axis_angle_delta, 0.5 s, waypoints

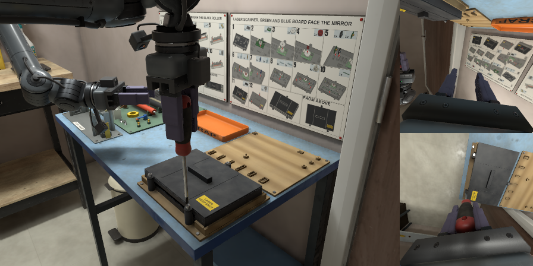R 218 -237 193, -1 0 -100, 93 36 -1, 32. L 317 54 162, 70 -71 0, 71 70 0, 44. Base. Camera -34 -605 385, 56 72 -41, 78 -63 -3

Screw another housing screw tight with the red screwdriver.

right position: -0.3 -0.1 0.0; rotation: 0.00 -0.01 1.00 64.7; gripper: 0.0
left position: 0.0 0.0 0.0; rotation: 0.10 0.88 0.45 0.6
base: 0.0 0.0 0.0
